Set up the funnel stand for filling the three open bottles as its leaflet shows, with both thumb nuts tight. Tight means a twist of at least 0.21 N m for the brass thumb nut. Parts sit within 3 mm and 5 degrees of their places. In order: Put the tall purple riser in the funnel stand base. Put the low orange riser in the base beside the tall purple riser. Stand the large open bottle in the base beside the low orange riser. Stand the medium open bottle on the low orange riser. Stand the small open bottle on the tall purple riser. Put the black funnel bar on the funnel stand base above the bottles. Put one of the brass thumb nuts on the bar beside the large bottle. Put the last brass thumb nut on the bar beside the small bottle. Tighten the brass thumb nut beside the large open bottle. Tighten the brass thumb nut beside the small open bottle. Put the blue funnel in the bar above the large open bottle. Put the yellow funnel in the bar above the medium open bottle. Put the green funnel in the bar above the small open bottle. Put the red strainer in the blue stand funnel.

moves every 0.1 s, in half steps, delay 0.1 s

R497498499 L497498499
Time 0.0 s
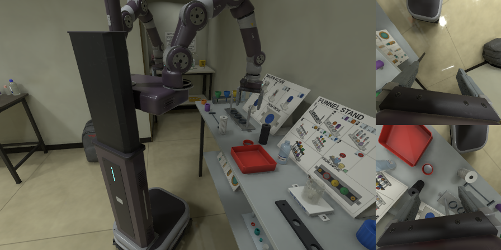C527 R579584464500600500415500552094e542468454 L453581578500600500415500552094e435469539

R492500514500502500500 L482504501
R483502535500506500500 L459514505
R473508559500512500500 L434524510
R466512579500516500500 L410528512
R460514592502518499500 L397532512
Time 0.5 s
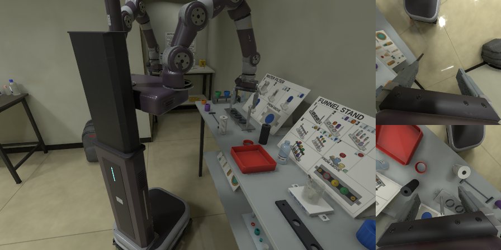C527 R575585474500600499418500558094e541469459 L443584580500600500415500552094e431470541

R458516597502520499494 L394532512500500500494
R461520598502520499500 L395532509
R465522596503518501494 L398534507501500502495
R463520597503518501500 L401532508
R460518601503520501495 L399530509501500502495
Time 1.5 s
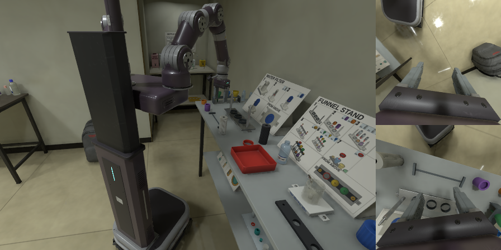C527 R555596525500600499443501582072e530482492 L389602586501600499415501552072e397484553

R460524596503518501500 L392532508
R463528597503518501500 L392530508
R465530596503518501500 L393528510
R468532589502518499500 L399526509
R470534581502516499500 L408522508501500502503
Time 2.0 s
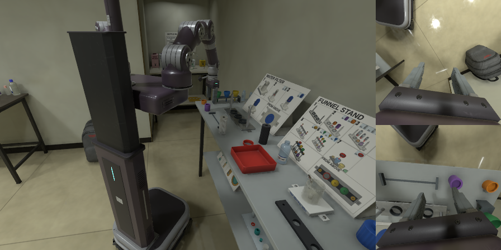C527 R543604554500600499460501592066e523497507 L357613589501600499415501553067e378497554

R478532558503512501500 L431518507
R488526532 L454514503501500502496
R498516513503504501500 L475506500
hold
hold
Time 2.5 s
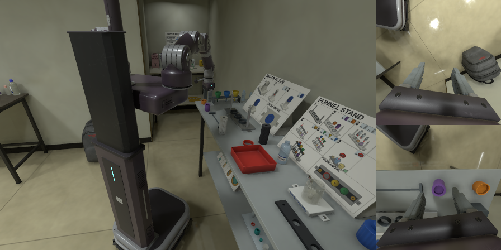C527 R539611565500600499468501595066e520512513 L343617591501600499415501553066e369507552

hold
R499498498
hold
hold
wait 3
R502496495 L502496495
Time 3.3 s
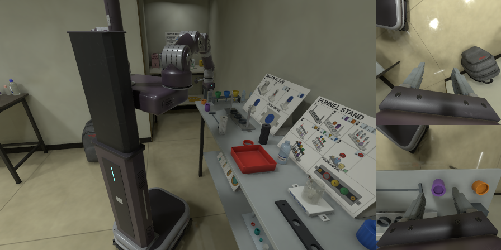C527 R539611566500600500468500595066e520512513 L343617591500600500415500553066e369507553

hold
hold
L501496497
hold
R501500497
R503506498500506500500
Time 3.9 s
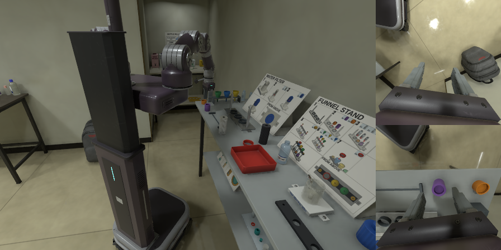C527 R539611565500600500468500595066e520512513 L343617591500600500415500553066e369507552

R503514498500514500500
R502522499500520500500
R503528501502520499500
R504532500502516499500
R502532496500510500500
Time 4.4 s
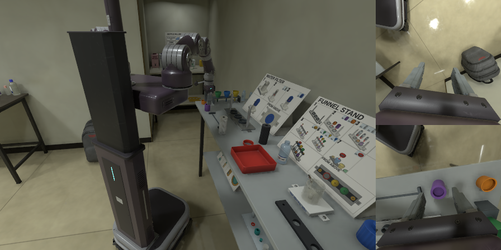C527 R539617566500600500482500598066e520517514 L343617591500600500415500553066e369507552

R502526496
R502518496
R501510497
R501502497
hold
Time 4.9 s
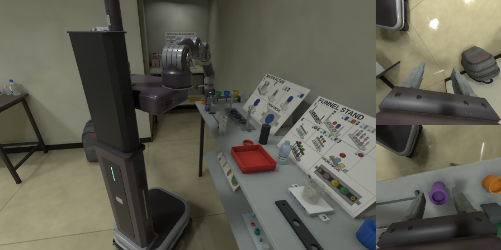C527 R540623566500600499485501599066e521523514 L343617591500600500415500553066e369507552

R501498497502500499484
hold
R499500498
hold
hold
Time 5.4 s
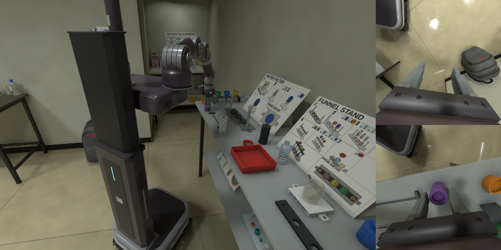C527 R540623566501600500485500599050e520523514 L343617591500600500415500553066e369507552

R501498497500500500483
hold
hold
hold
R503480494
R509462488
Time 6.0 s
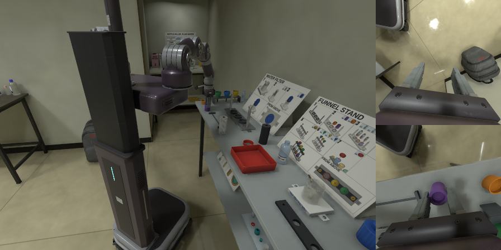C527 R540623565501600500485501599042e520523514 L343617591500600500415500553066e369507552

R523458468
R541462447
R559464434
R572466427
R577472422498500501500
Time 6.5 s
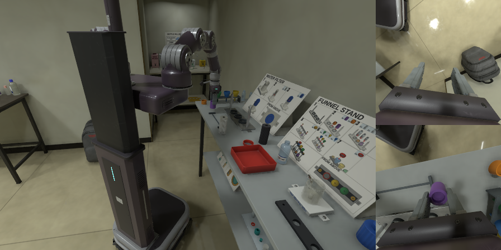C527 R550612554501600501485500599042e526509509 L343617591500600500415500553066e369507552

R577478420
R570484421
R567488423
R566492421
R569496419
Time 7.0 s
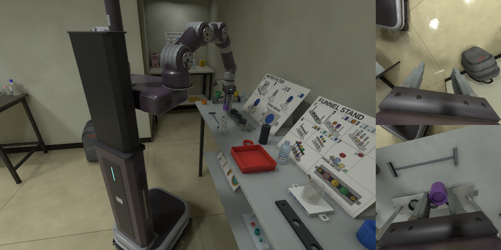C527 R570608534500600500485500599042e538500498 L343617591500600500415500553066e369507552

R573498417
R573502417
R564510430
R550520446
R531526469
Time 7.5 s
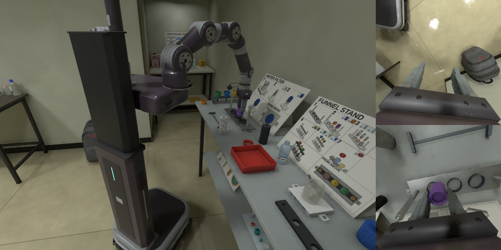C527 R587609515500600500485500599042e550500486 L343616591500600500415500553066e369507552

R513526486
R504516495
hold
hold
hold
R502500496
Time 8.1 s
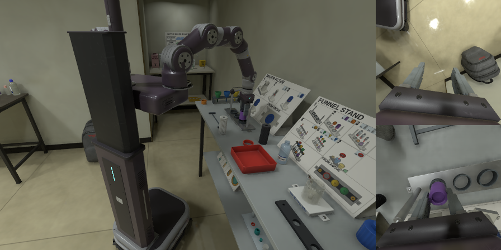C527 R591614512500600500485500599042e553505484 L343617591500600500415500553066e369507552

R506502494
R507506496
R503508498
R500508500
R499508498
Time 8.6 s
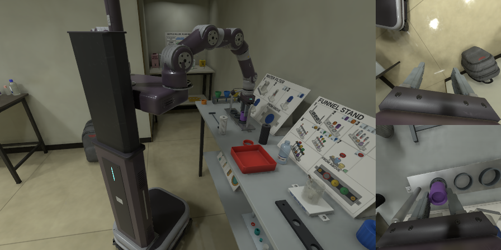C527 R592616511500600500485500599042e554506484 L344617591500600500415500553066e369507552

R499508498
R499508498
R501510497
R502510496
R501508497
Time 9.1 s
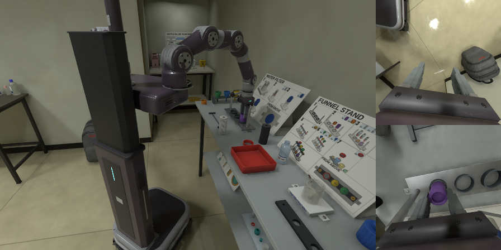C527 R592618511500600499485501599042e554509484 L343617591500600500415500553066e369507552

R501506497
R501504497
R501502497
hold
hold
R501500497500500500515
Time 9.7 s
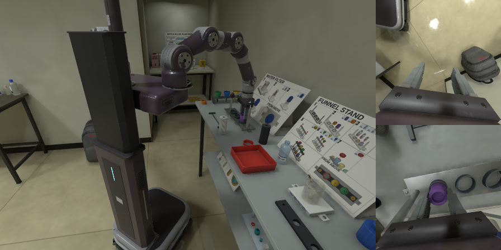C527 R592620511500600500485500599042e555510484 L343617591500600500415500553066e369507552

hold
hold
hold
R499486498
R499462498
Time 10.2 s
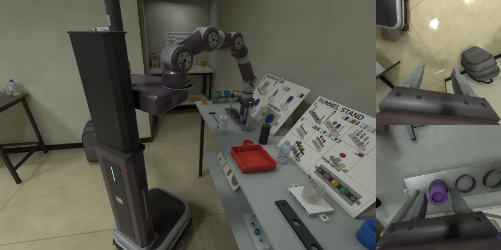C527 R592620511500600500485501599057e555510485 L343617591500600500415500553066e369507552

R499436498
R498414497
R499402494
R501400493501502502500
R499408478499508503500
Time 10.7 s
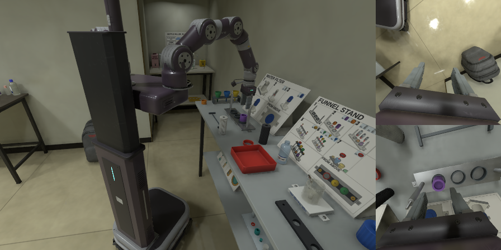C527 R592602511501600500485500599057e551495482 L343617591500600500415500553066e369507552

R494422453499514503500
R489446428499520503503
R482472407498526501500
R477498398498528501500
R475520399498528501500
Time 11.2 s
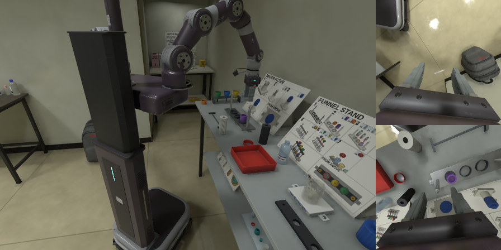C527 R589585494501600500502500600060e546478471 L343617591500600500415500553066e369507552

R479540411498526501500
R484556431498520501500
R490556458500512500505
R494544478500506500500
R500526491
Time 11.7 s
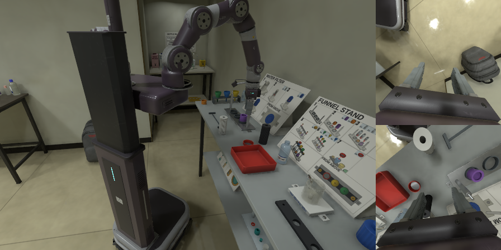C527 R584597477500600500520500598065e549480463 L344616591500600500415500553066e369507552

R500510496500500500497
hold
hold
hold
hold
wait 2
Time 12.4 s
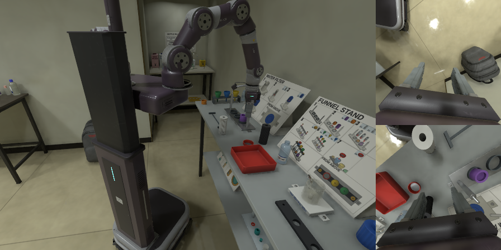C527 R584599476500600500520500598062e551482463 L344617591500600500415500553066e369507552

hold
R499500498
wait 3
B501499498
B503496490
B505493480
B508489469
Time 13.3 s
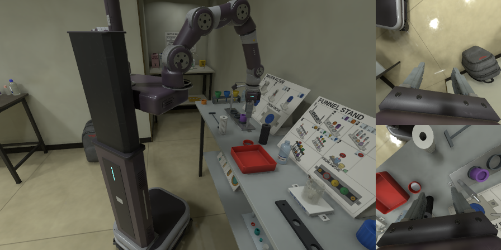C527 R585599476500600500521500598062e552482462 L344617591500600500415500553066e371507554

B511485459
B514481450
B516478442
B517475435
B518473430
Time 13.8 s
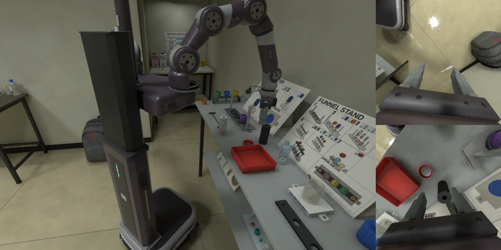C527 R598599451500600500538500593062e563482444 L381617607500600500426500567066e400507565

B519471425
B520470422
B520470421
B520471422
B519471424
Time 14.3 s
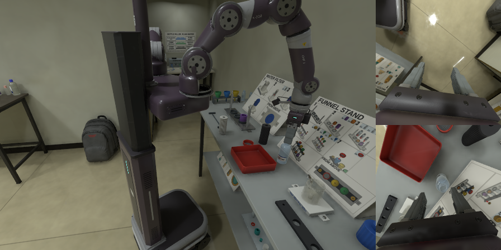C527 R611599407500600500562500578062e575482410 L447617618500600500448500585066e452507572

B518472428
B518474432
B517477438
B514480445
B512483454
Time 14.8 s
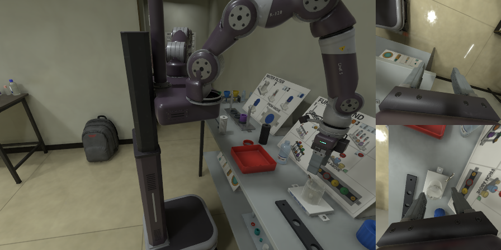C527 R610599364500600500581500559062e576482377 L508616610500600500472500596066e502507565

B510486464
B507490474
B504494484
hold
hold
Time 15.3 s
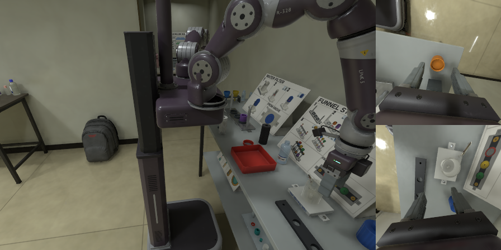C527 R606600344500600500587500548062e574482361 L536616601500600500484500599066e523507557

L495516503 B500500500
L494530501
L496536498
L495534496
L495528498
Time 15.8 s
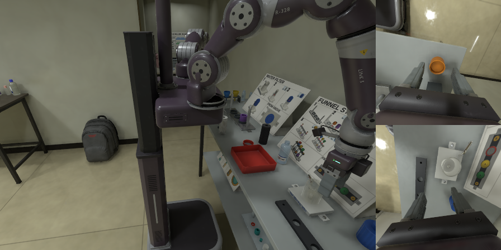C527 R606599344500600500588500548062e574482361 L535622602500600499485500599066e524512558

L496520500
hold
L499500498
L499498498
L499498498500502500484
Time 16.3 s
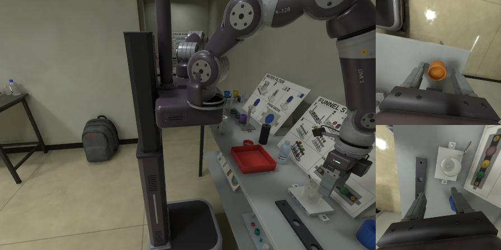C527 R606599344500600500588500548062e574482361 L535627602500600500485500599066e524516559

hold
L499500498
hold
hold
L497498499500500500483
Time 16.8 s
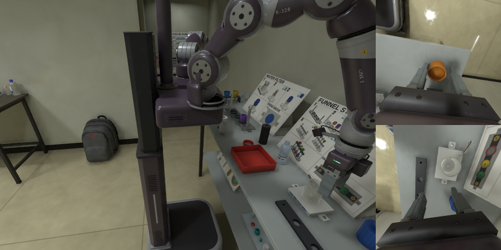C527 R606599344500600500588500548062e574482361 L535627602500600499485500599050e524517559

hold
hold
L499498498
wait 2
R488508484500506500500 L497476499502498499500
R476520465500514500500 L501456497502500499500
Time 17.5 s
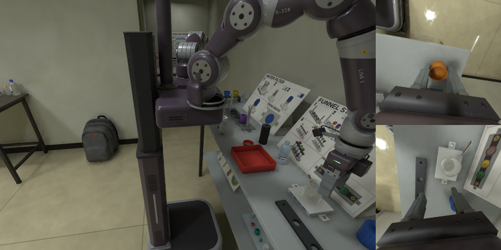C527 R606599344500600500588500548062e574482361 L535627602500600499485500599041e524517559

R461532451500522500500 L513450483500506500500
R450542441500528500500 L527454462500512500500
R447548436500530500500 L543462441500518500500
R446554437500528500500 L554468426498522501500
R453554446499524498500 L559470418498524501500
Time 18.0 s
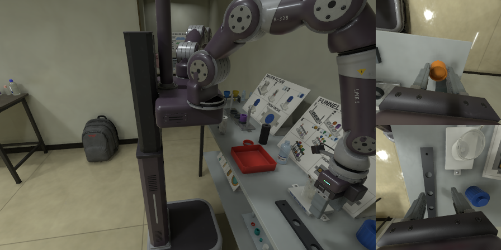C527 R597607333500600500595500531062e571489350 L539617597500600501491499600041e528503554

R463552459497520499500 L557472415497526499500
R476540477498512501500 L554476412497526499500
R488528491500506500500 L551482411499526498500
R495514496 L553486415499526498500
L555490418497526499500
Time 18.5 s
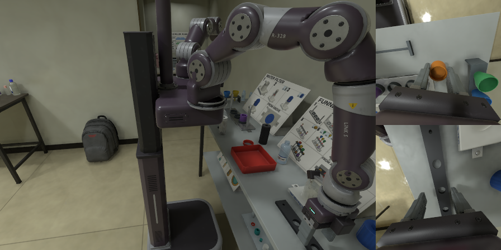C527 R588621322500600501599500514062e569500341 L556610572500600501517499599041e539491543

L559494418497526499500
L562496414497526499500
L563500416497526499500
L560506420499526498500
L560512420499526498500
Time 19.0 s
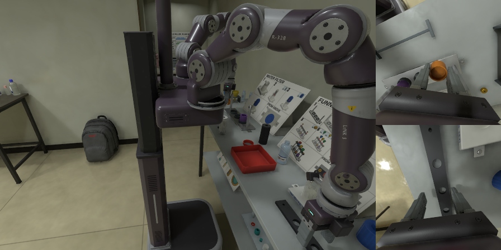C527 R588622322500600501599500514062e569500341 L573608549500600501540500592041e552488529

L558516424497526499500
L546528439497522499500
L532536459499514498500
L515536478499508498500
L502530492
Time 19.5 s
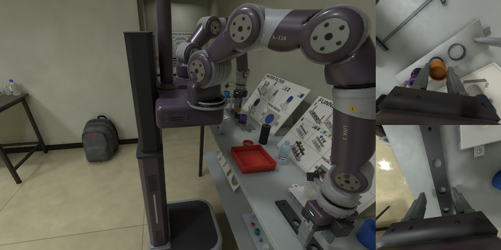C527 R588622322500600501599500514062e568500341 L587615532499600500558500582041e563493518

L497518499
hold
hold
L498498501
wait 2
L498500504
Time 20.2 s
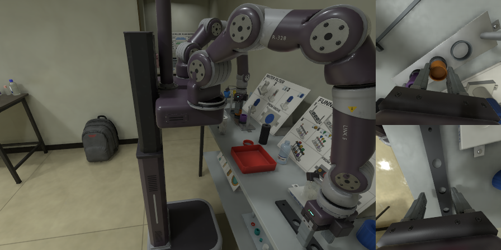C527 R588622322500600501599500514062e568500341 L587619531500600500559500581041e565497518

R498498504
hold
hold
hold
R510518494498498501500
R519540489498496501500
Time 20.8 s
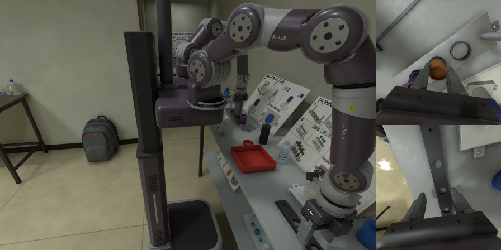C527 R588622322500600501599500514062e569500341 L587619531500600500559500581041e565497518

R512544493
R503534498
R500518500
hold
hold
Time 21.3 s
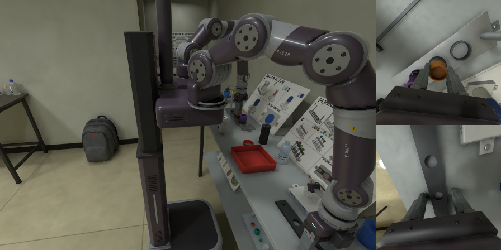C527 R591631321499600500599501515062e571509339 L587619531500600500559500581041e565497518

R497498502499500498484
hold
R498500501500500500500
hold
hold
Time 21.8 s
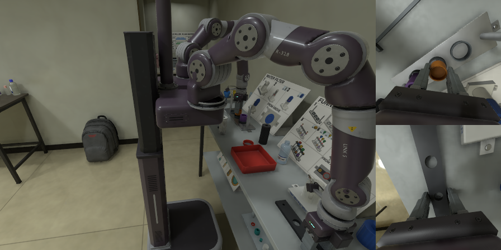C527 R591631321500600500599500515046e571509339 L587619531500600500559500581041e565497518

hold
R498498501500500500483
hold
hold
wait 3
L498500501
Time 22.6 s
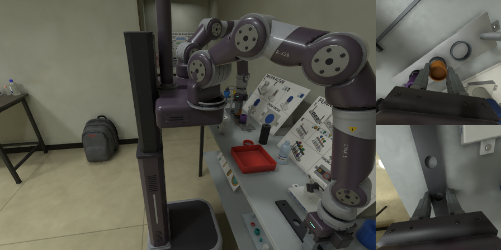C527 R591632321500600500599500515038e571510340 L587619531500600500559500581041e565497518

L500504500
L500508500
L498508501
L498508501
L497508499
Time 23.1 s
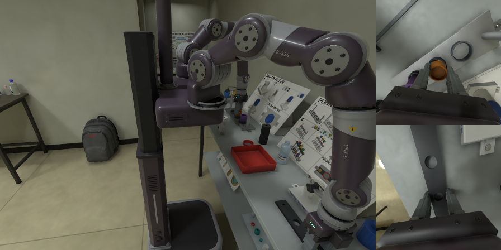C527 R591632321500600500599500515038e571510339 L588621531500600500559500581042e565498519

L497512499
L499500503500500500500
L498498501
hold
hold
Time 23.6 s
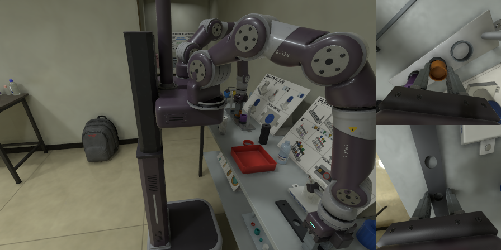C527 R591632321500600500599500516038e571510340 L588621531500600501559499581042e565499518

hold
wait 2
L497496499
L497492499498500501500
hold
L499498498
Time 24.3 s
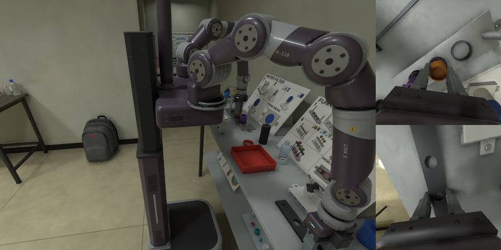C527 R591632321500600500599500515038e571510339 L588620531500600500559500581042e565498518

L498502497
L497506499
L496508500
L497508502
L498510501
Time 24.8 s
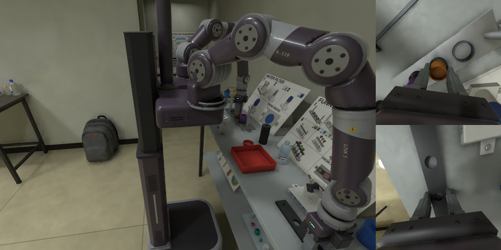C527 R591632321500600500599500515038e571510340 L587622530500600500559500581042e566499518

L498510501
L498508501
L497506499
L497504499
hold
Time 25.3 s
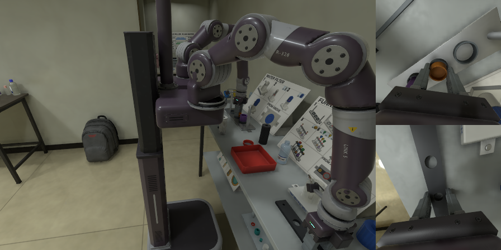C527 R591632321500600500599500515038e571510340 L587624530500600500559500581042e566501519

hold
L497500502500500500515
hold
hold
hold
R498490501 L498490501
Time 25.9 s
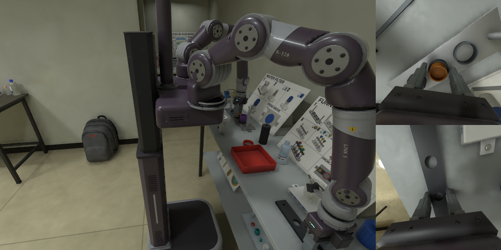C527 R591632321500600500599500515038e571510340 L587624530500600500559500581057e566502519

R498474505 L498466501
R495456516 L498440501
R488442536 L501420497
R480436557 L505408484
R477438573 L510406465
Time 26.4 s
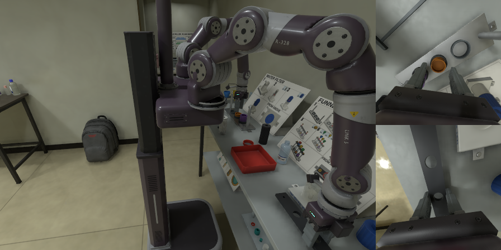C527 R590623325500600499599500515038e571501343 L587613530500600500559500581057e563491517

R478442579 L514412444
R480446583 L514426428498498501500
R481448584 L515440416
R480450587 L516452406498498501500
R478452586503498501500 L516464399498498501505
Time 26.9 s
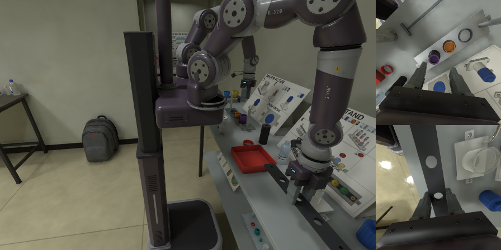C527 R585609343500600499599500515038e569483357 L591593516500600501558499581057e558474502

R473452586 L520472397498498501500
R471450587 L520478397498498501500
R472452589 L519482400497498499500
R475456585 L518488398497498499500
R475460574 L519494395497498499500
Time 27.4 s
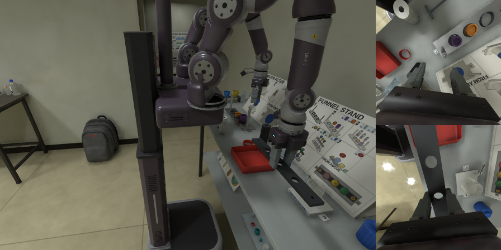C527 R579596367500600499599500516038e563469375 L597584489500600501557499582062e557469485

R478466558 L517496392497498499500
R485476543 L519496391497498499500
R491486528 L520498390497498499505
R496494514 L523506390498498501500
L524510392497498499500
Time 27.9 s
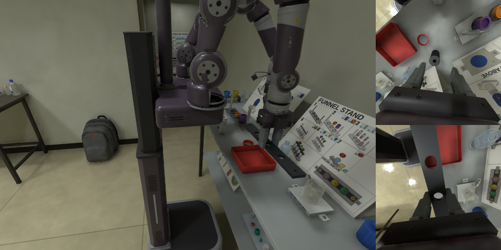C527 R573588383500600500599500516038e557462385 L603583457500600501555499584067e559473469

L521512394497498499500
L516514399497498499500
L517524403499498498500
L517530408499498498503
L514534419497498499500
